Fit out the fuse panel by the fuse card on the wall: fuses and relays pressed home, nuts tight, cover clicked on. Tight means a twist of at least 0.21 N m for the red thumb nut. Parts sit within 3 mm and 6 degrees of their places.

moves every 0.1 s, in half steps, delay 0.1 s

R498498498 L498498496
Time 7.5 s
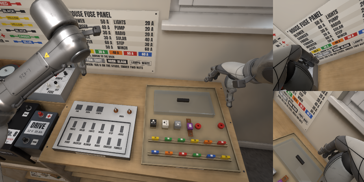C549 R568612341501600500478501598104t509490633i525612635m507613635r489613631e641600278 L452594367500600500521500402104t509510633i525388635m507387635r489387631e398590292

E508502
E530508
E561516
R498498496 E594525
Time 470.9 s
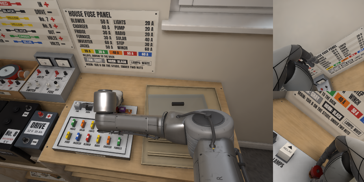C549 R469664361502600499503501600016t515528634i516574635m507547578r489544570e541589288 L439524359500600500497500400104t509510633i525388635m507387635r489387631e369520300

R500494498499440504500t500499501
R502494500499476504500
R500496498
Rt500502500
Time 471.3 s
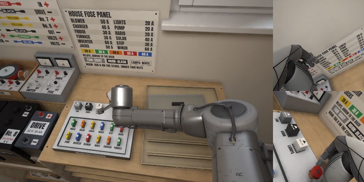C549 R469664361502600500458501591017t515527634i516574635m507546580r489544571e548582289 L439524359500600500497500400104t509510633i525388635m507387635r489387631e369520300

Rt501505500i500496500
Rt501506500
Rt501505500i500496500
Rt500501500i500499500
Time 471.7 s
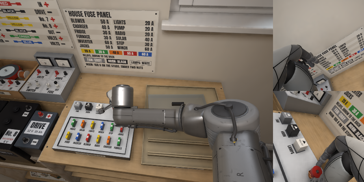C549 R469664361501600500458501591013t515530634i516573636m507546580r489544571e548582289 L439524359500600500497500400104t509510633i525388635m507387635r489387631e369520300

Rt501507498i501493498m500501499r500500499
Rt501513496i502486496m500500497r500500497
Rt501517495i502483495m500500496
R499498496500508500500t501516495r500500497
R499498496500542500500t501517495i502483495m500500497r500500497
R499500496500578500500t501516495m500500497r500500497e458548498
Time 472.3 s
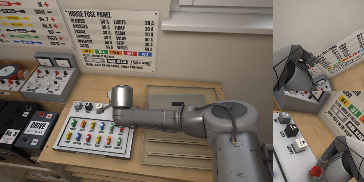C549 R469664361501600500464501593010t516532634i516571635m507547576r489544567e548582289 L439524359500600500497500400104t509510633i525388635m507387635r489387631e369520300

R499500496501596498500t501516495m500500497r500500497
R499502496501602498500t501516495m500500497r500501497e415546507
R497502497500604498500t501516495m500500497r500501497
R499502496500596498500t501512497i502488497r500500498
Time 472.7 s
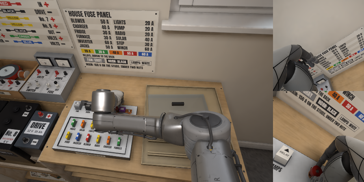C549 R469664362500600499532501595010t516533634i516570635m507547572r489544563e538592288 L439524359500600500497500400104t509510633i525388635m507387635r489387631e369520300

R499502496499560496500t500504499i500496499m500500501r500499501
R499502496501524496500t500499500i500501500m500500502r500499502
R501502496
Rt500499500i500501500
